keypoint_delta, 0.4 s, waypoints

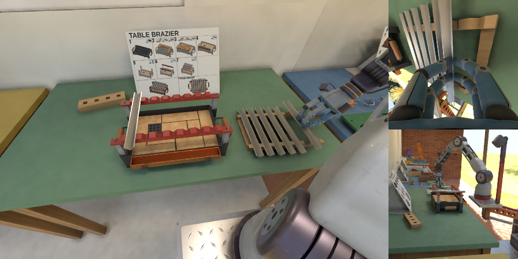R 435 448 430, -56 83 -5, 83 56 7, 0, tips 18 -7 146, 18 6 146, -18 6 146, -18 -7 146. Base. Camera 503, 0 76 65, 100 0 0

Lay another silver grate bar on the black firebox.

R485452500496496500503502501t500511494i500483491m500482491r500519490 B500500500
